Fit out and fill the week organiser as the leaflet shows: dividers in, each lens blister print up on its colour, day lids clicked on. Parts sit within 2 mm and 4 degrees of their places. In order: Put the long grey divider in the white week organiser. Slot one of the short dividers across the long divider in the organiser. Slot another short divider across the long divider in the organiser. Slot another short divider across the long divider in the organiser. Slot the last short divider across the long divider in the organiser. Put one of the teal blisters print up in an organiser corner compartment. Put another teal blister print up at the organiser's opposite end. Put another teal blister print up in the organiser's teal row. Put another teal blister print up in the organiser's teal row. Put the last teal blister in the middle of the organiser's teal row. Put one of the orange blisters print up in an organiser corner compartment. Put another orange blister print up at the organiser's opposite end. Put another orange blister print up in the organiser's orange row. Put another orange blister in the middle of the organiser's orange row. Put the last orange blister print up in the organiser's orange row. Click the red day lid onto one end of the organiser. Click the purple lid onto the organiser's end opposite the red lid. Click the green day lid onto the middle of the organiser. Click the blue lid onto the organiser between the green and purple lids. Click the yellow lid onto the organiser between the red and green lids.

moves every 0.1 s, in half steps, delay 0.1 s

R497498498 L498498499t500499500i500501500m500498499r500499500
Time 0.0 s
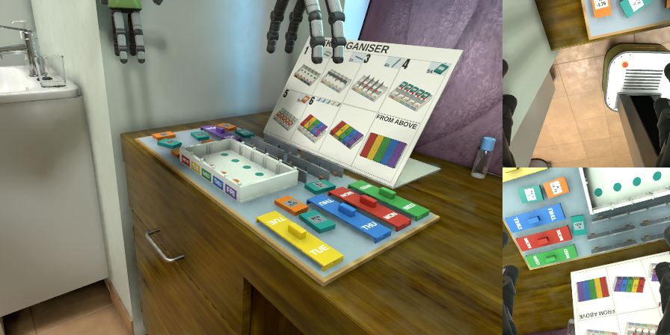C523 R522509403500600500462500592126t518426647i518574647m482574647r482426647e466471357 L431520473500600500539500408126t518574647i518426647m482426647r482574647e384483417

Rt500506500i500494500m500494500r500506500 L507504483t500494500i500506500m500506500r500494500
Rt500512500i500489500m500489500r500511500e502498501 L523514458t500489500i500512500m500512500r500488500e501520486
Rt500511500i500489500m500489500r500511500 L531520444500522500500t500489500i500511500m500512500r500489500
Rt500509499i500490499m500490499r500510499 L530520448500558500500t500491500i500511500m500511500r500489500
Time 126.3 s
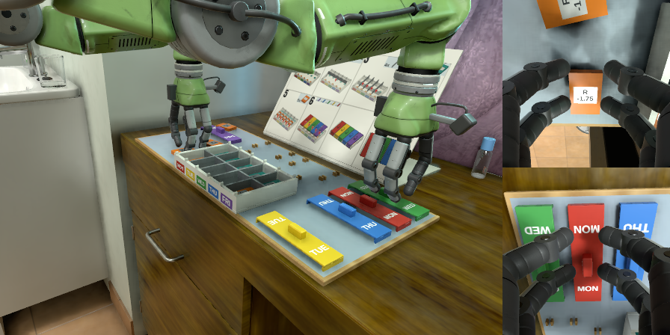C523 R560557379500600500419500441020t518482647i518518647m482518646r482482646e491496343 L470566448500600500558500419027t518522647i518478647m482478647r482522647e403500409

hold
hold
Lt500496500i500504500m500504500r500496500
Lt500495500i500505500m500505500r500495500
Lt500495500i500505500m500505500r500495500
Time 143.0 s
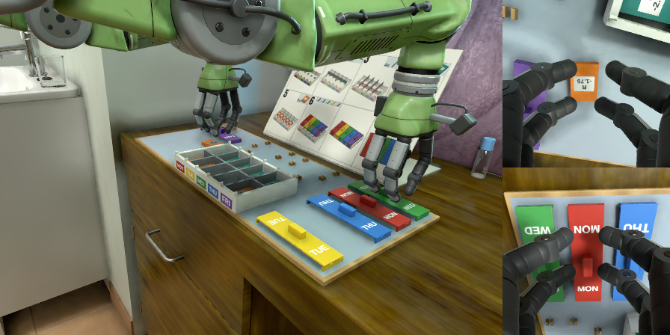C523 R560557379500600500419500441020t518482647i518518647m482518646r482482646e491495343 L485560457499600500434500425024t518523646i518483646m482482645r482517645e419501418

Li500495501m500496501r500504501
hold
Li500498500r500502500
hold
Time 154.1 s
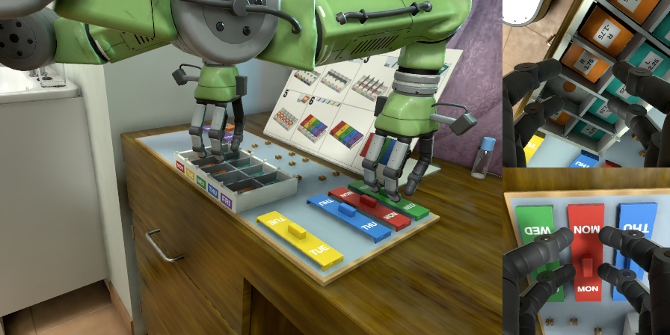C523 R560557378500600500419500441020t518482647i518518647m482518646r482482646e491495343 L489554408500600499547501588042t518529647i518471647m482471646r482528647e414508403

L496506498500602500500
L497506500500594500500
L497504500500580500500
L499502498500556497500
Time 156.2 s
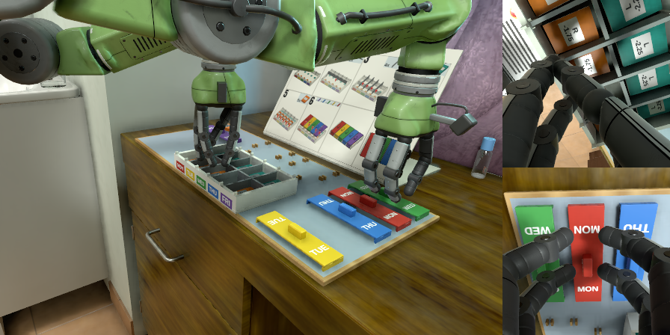C523 R560557378500600500419500441020t518482647i518518647m482518646r482482646e491495343 L488556408500600500598500520000t518480645i518471657m482492654r482506654e414513403

Lt484518501i500518459m500501462r500502461
Lt488519502i500514457m500497461r500505464
Lt495511500m500495474r500505475
Lt497507500i500497490m500496489
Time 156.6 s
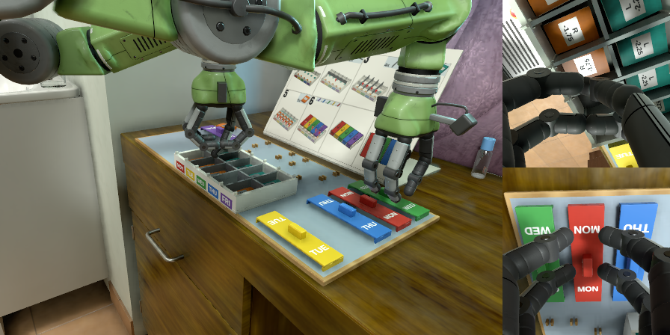C523 R560557378500600500419500441020t518482647i518518647m482518646r482482646e491495343 L488556408500600500598500520000t503497646i518490615m482492616r482508615e414513403

Li500498497
Lt498502501i500499498m500499498r500501498
L494506500
L489516502i500500499
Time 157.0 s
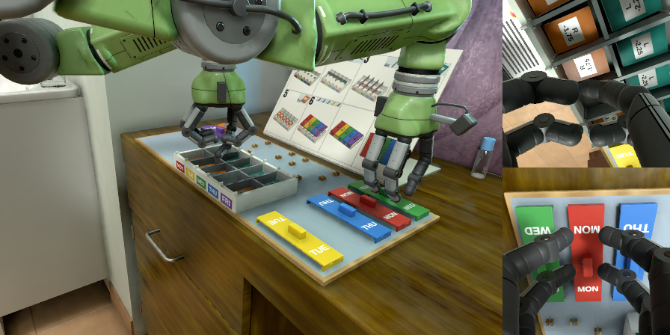C523 R560557378500600500419500441020t518482647i518518647m482518646r482482646e491495343 L488556408500600500598500520000t500501646i518488609m482489608r482511609e414513403

L486526502i500501500
L489528502t500499500i500501500
L494526500
L497524500
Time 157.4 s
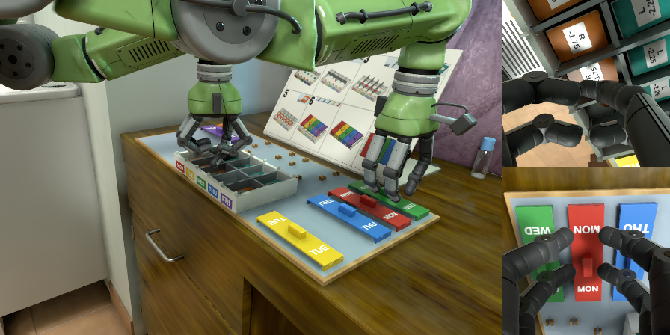C523 R560557379500600500419500441020t518482647i518518647m482518646r482482646e491495343 L486561408499600500598501520000t500500646i518488609m482489608r482511608e412515403

L500520500
L498516501
L497512500
L496508498t500501501
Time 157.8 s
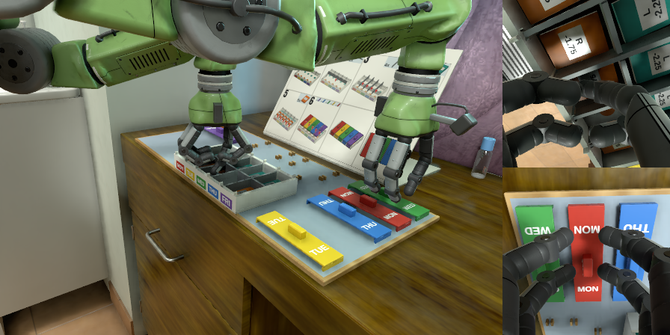C523 R560557378500600500419500441020t518482647i518518647m482518646r482482646e491495343 L487564408500600500598500520000t500498645i518489609m482489608r482511608e411517403

L496508498
L496508498t500502502
Lt500503502
L496508495t500504503
Lt501505503
hold
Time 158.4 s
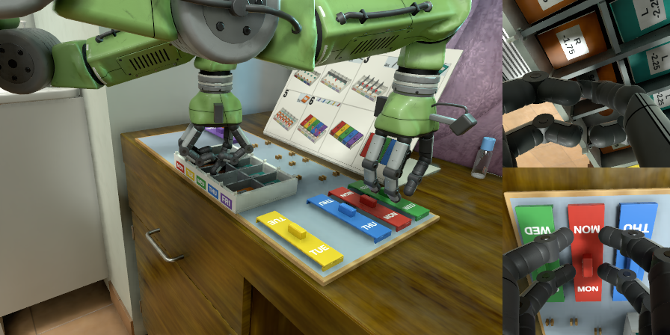C523 R560557379500600500419500441020t518482647i518518647m482518646r482482646e491495343 L487564408500600500598500520000t500497646i518489609m482489608r482511608e412517403

Lt500506503
L496508495t500507503
hold
Lt500508503
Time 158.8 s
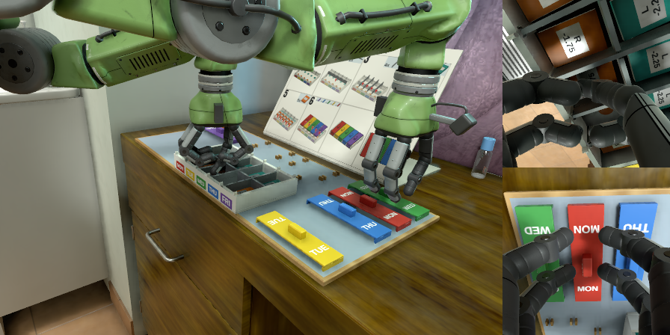C523 R560557379500600500419500441020t518482647i518518647m482518646r482482646e491495343 L487564407500600500598500520000t501497646i518489609m482489608r482511608e412517403

L497510497t499508503
L499510496t499509503
L498508494
Lt499510504
hold
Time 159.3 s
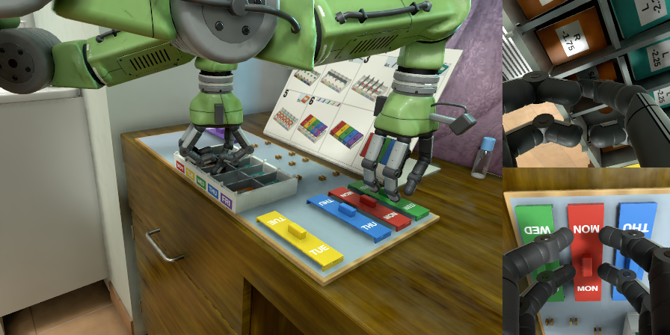C523 R560557379500600500419500441020t518482647i518518647m482518646r482482646e491495343 L487564407500600500598500520000t501499646i518489609m482489608r482511608e412517402

L497508497t499510504
L499508496
Lt499510504
hold
L497508497
Lt499510505
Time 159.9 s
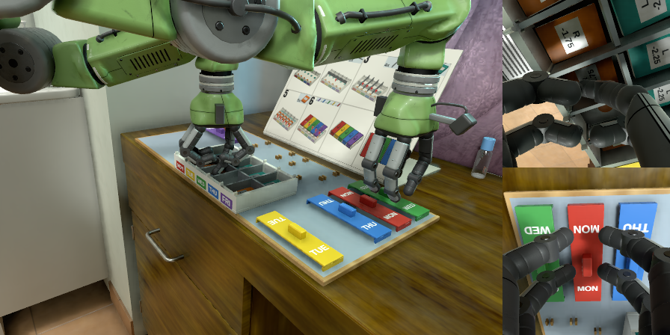C523 R560557378500600500419500441020t518482647i518518647m482518646r482482646e491495343 L488564406500600500598500520000t500499646i518489609m482489608r482511608e412517402

L497510497
L497510497
L499510496t500511504
hold
Lt500512504
L496510495
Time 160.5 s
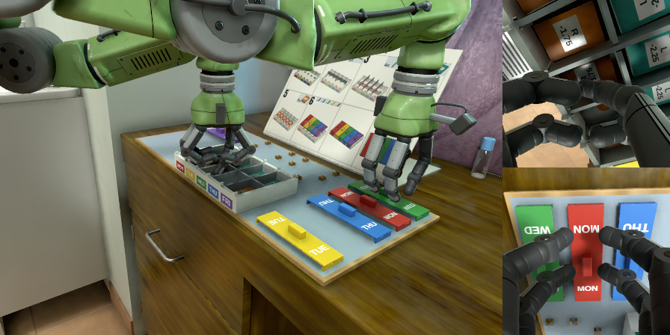C523 R560557379500600500419500441020t518482647i518518647m482518646r482482646e491495343 L488564406500600500598500520000t500499647i518489609m482489608r482511608e413517402

hold
L497510497
L497512497t500510504
hold
L496510495
hold
L499512496t500510504
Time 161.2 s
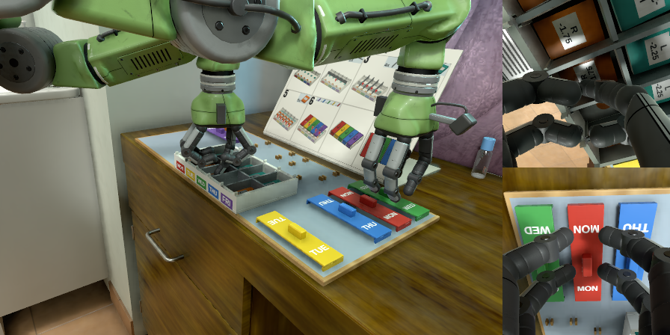C523 R560557379500600500419500441020t518482647i518518647m482518646r482482646e491495343 L488564406500600500598500520000t500501647i518489609m482489608r482511608e413517402

L499508496
L496504495t500510504
L496494498
L497480503t500509503
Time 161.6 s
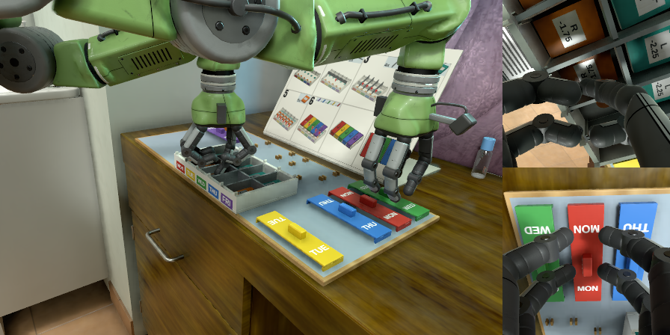C523 R560557379500600500419500441020t518482647i518518647m482518646r482482646e491495343 L488564405500600500598500520000t500502648i518489609m482489608r482511608e413516402

L499468498t500506502
L503460485t500495498
L505466469t500491496
L508480457
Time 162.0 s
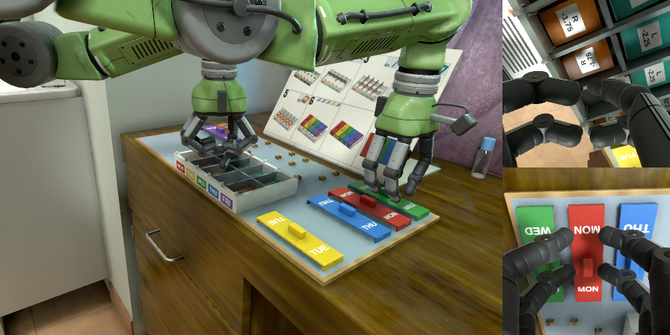C523 R560557379500600500419500441020t518482647i518518647m482518646r482482646e491495343 L489558404500600500598500520001t500506650i518489609m482489608r482511608e414514402

L507494459t500496498
L505498478
Lt500499500
hold
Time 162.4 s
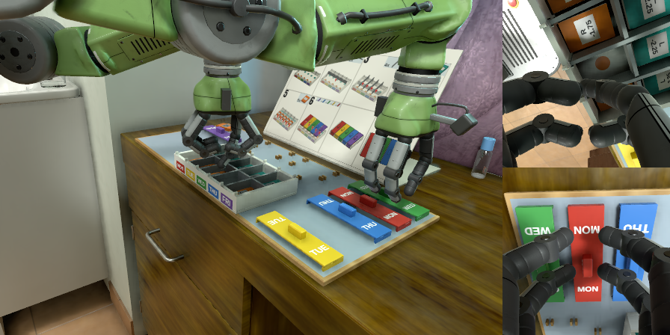C523 R560557378500600500419500441020t518482647i518518647m482518646r482482646e491495343 L491556397500600500598500520000t500501647i518489609m482489608r482511608e416512400

hold
hold
hold
Lt502509503i500498509m500497509r500503509
Lt506531507i500483529m500482529r500518529
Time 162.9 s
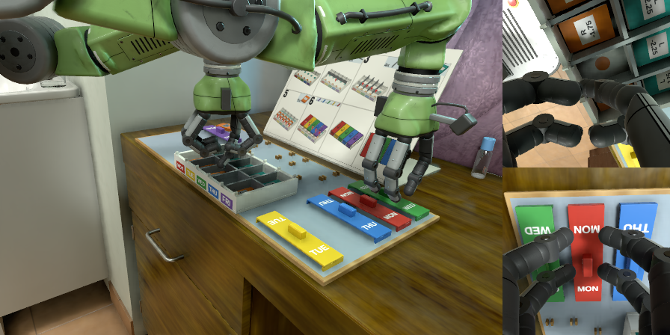C523 R560557378500600500419500441020t518482647i518518647m482518646r482482646e491495343 L490556397500600500598500520000t500500647i518489609m482489608r482511609e416512400

Lt511550506i500456537m500456538r500544538
Lt515558497i500448526m500448526r500552526
Lt511542493i500457508m500457508r500543508
Lt507523493i500477499m500477499r500523499
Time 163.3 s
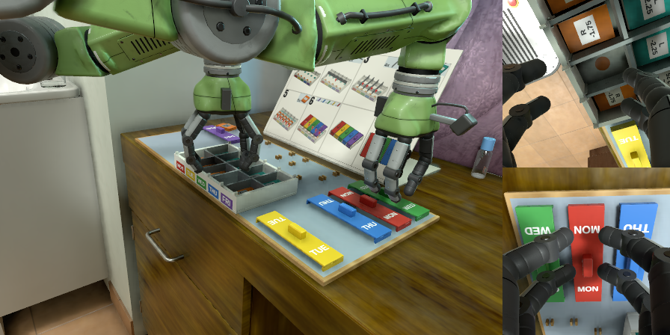C523 R560557378500600500419500441020t518482647i518518647m482518646r482482646e491495343 L490556397500600500598500520086t512551654i518449648m482449648r482551648e416512400

hold
hold
L498500523500474500500t500497500i500502500m500502500r500498500
L499498548500446500500t500491500i500508500m500509500r500492500
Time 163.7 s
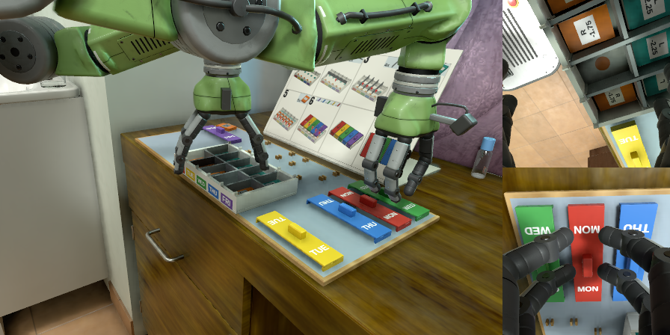C523 R560557378500600500419500441020t518482647i518518647m482518646r482482646e491495343 L490556397500600500598500520126t519574647i518426647m482426646r482574647e416512400

L499498572500420500500t500488500i500511500m500512500r500488500
L498498586502404499500t500490500i500511500m500511500r500489500
L497500592502396499500t500493500i500511500m500511500r500489500
L497498592500396500500t500495500i500511500m500511500r500489500
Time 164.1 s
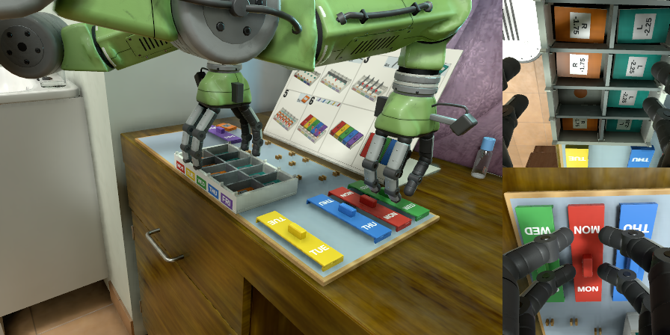C523 R560557378500600500419500441020t518482647i518518647m482518646r482482646e491495343 L491556411500600500575500566107t518561647i518438647m482439647r482562647e416510404

L499498593500394500500t500495500i500510500m500511500r500489500e513488528
L500498592502394499500t500494500i500511500m500511500r500489500e516492528
L500498592503396500500t500493500i500511500m500511500r500489500
L499496593503396500500t500492500i500511500m500511500r500489500
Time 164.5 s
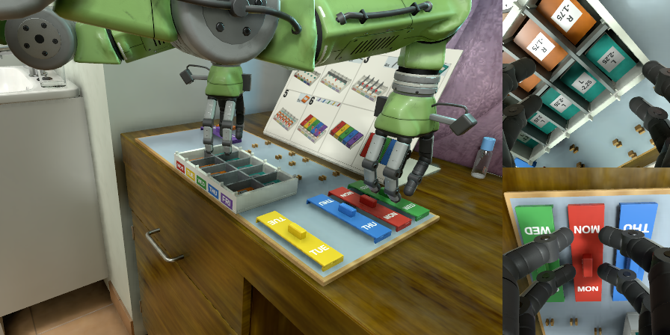C523 R560557379500600500419500441020t518482647i518518647m482518646r482482646e491495343 L491556430500600499510501599087t518554647i518451647m482452647r482548647e418508409

L499498593500396500500t500492500i500511500m500512500r500489500
L497498592502396499500t500491500i500512500m500512500r500488500
L499496591502396499500t500491500i500512500m500512500r500488500
L499496593503394500500t500491500i500513500m500512500r500487500
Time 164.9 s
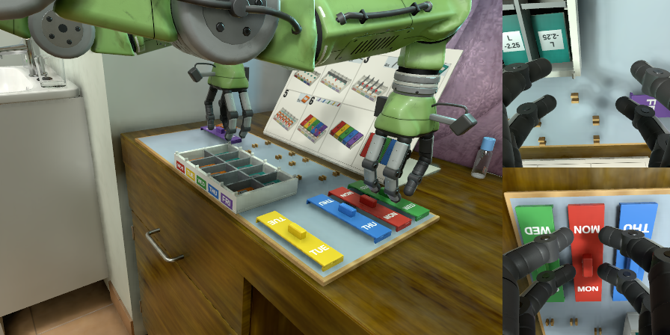C523 R560557379500600500419500441020t518482647i518518647m482518646r482482646e491495343 L491556449500600499440501580062t518544647i518465647m482466647r482535647e422504416

L500498592502396499500t500488499i500506499m500506499r500494499
L500498592502396499500t500487499i500506499m500505499r500495499
L499498591502396499500i500502500m500501500r500499500e526476552
L499498591500394500500t500498500i500508499m500507499r500492499e528474555
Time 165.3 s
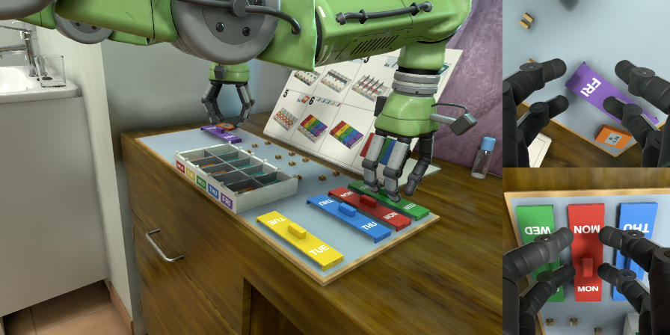C523 R560557379500600500419500441020t518482647i518518647m482518646r482482646e491495343 L491556468500600499402500518037t518529647i518476646m482476646r482524646e427498426

L499500591500394500500t500499500i500501500m500501500r500499500e528470557
Re504498502 L500500589503398500500t500498500i500502500m500501500r500498500e528466557
L500506577503412500500t500493499i500507498m500506498r500494498
L500512558502430499500t500497500i500499500m500499500r500501500
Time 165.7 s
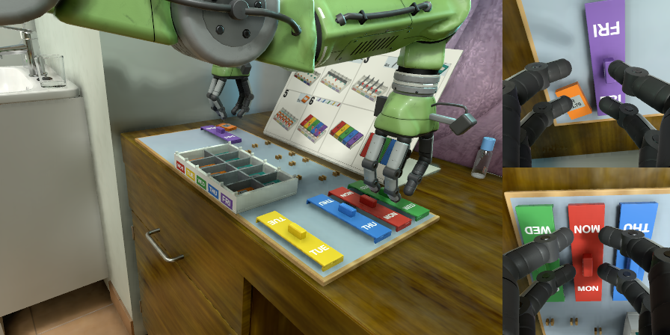C523 R560557379500600500419500441020t518482647i518518647m482518646r482482646e491496343 L491556487500600499416499446029t518525646i518479646m482479646r482521646e432492437

L498510531502458499500r500503501
Li500495501
Lm500498501
Lr500501500
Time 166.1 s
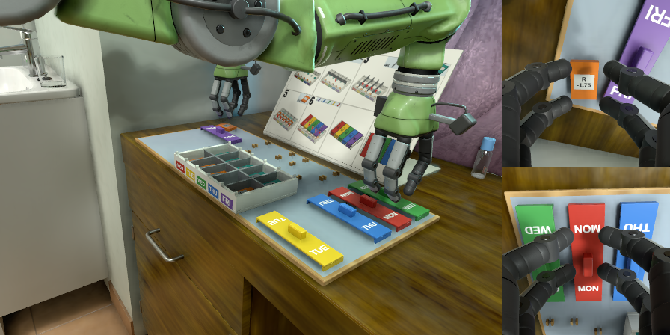C523 R560557379500600500419500441020t518482647i518518647m482518646r482482646e491496343 L491558496500600499438499421027t518522646i518479646m482479646r482521647e435489443

hold
hold
L500516500
L503532500503500500500
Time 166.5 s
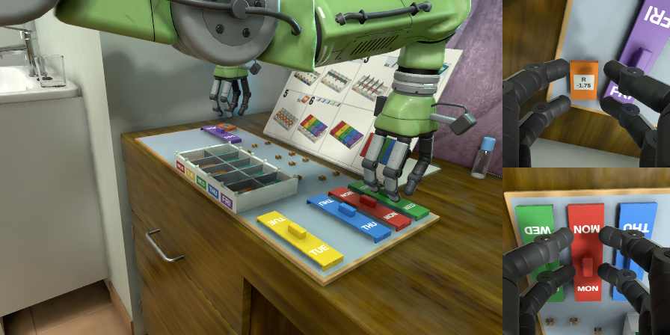C523 R560557379500600500419500441020t518482647i518518647m482518646r482482646e491496343 L491558495500600499438500422027t518522646i518478646m482478647r482522647e435489443

L502536499
L500528500
L497520500
L499512498
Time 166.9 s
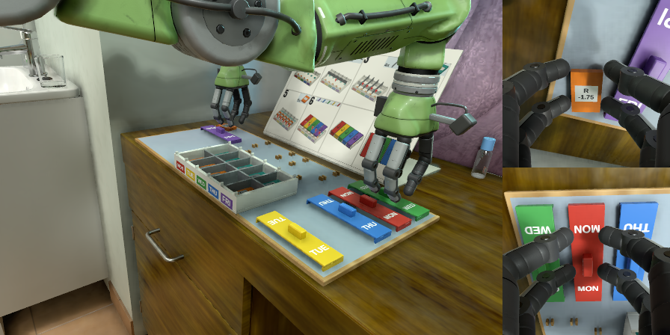C523 R560557379500600500419500441020t518482647i518518647m482518646r482482646e491496343 L492565496500600500438500422027t518522646i518478646m482478647r482522647e436491443

L499504498
hold
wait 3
L497496497
hold
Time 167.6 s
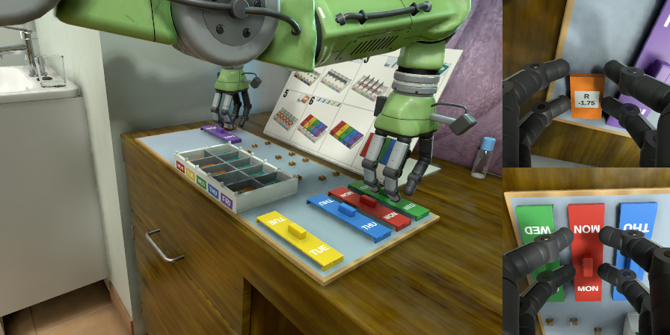C523 R560557379500600500419500441020t518482647i518518647m482518646r482482646e491496343 L492567496500600501438501421027t518522646i518478646m482478647r482522647e436491443

hold
hold
Lt500498500i500502500m500503500r500497500
Lt500496500i500504500m500505500r500495500
Lt500496500i500504500m500505500r500495500
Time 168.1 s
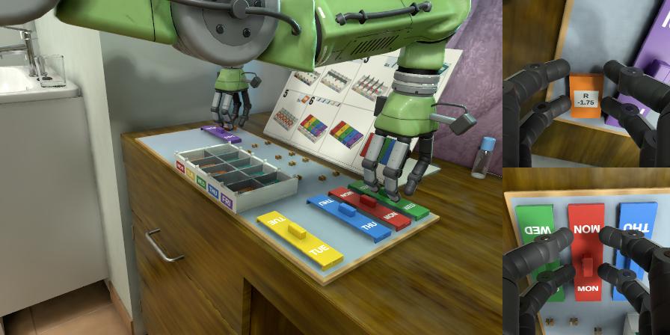C523 R560557379500600500419500441020t518482647i518518647m482518646r482482646e491496343 L492566496500600501438501422025t518521646i518479646m482479647r482521647e435491443

Lt500496500i500504500m500505500r500495500
Lt500496500i500504500r500496500
Lt500498499i500504499m500505498r500495498
Lt500495498i500508497m500511496r500489496
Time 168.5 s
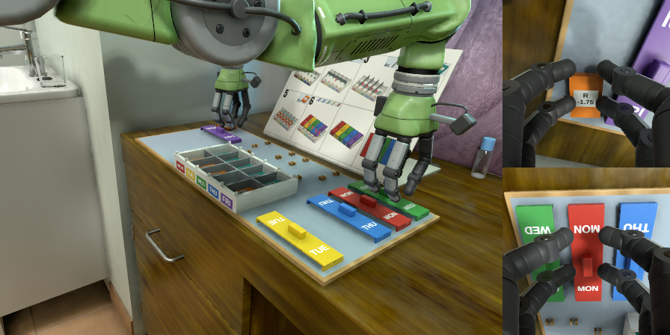C523 R560557379500600500419500441020t518482647i518518647m482518646r482482646e491496343 L492566496500600501438501421014t518515646i518485646m482483647r482517647e435491443

Lt500492496i500513494m500517493r500484493
Li500512495r500483493
Li500507497
Li500503499
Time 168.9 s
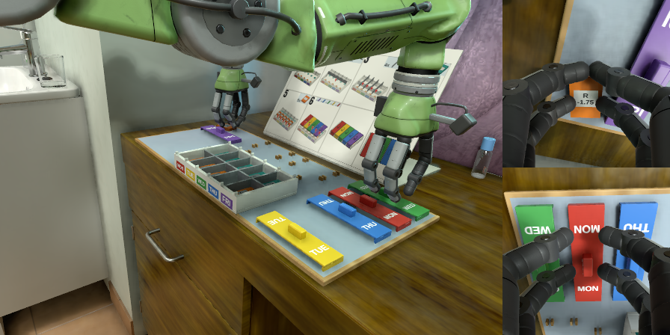C523 R560557379500600500419500441020t518482647i518518647m482518646r482482646e491496343 L492566496500600501438501421000t518509643i518495641m482483647r482517647e435491443

L499492498t500504502i500493503m500508497r500492497
L497480497t500506503i500491504m500505498r500495498
L498456489500490500500t500504502i500494502m500508497r500492497
L499436472500480500500t500497499i500504498m500514495r500486495
L504438431500466500500t500493497i500510496m500518493r500483493
